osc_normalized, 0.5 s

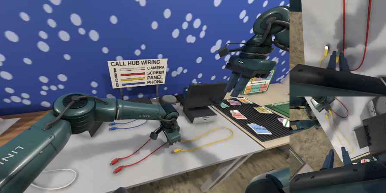R 364 -407 326, 0 4 -100, 97 -23 -1, 24. L 385 -207 42, 3 -18 -98, 99 11 1, 11. Base. Camera 117 -19 504, 83 -17 -53, -20 -98 0

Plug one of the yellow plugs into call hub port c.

[0.090, 0.385, -0.154, 0.315, 0.006, -0.404, 0.56, 0.139, 0.187, 0.216, -0.168, -0.302, -0.348, 1.00, 0.000, 0.000, 0.000]
